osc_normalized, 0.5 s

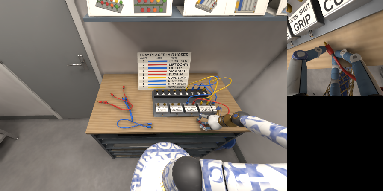R 368 -239 20, 34 29 -90, -69 -58 -45, 18, tips 0 -34 147, 8 3 146, -7 4 147. Base. Head 0 50. Camera 17 151 735, 64 0 -77, 0 -100 0

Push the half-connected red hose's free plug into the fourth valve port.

[0.003, -0.006, -0.001, 0.004, 0.000, -0.042, 0.75, 0.000, -0.037, -0.001, 0.000, 0.000, 0.000, 0.000, 0.000, 0.000, 0.000, 0.000, 0.000, 0.000, 0.000]
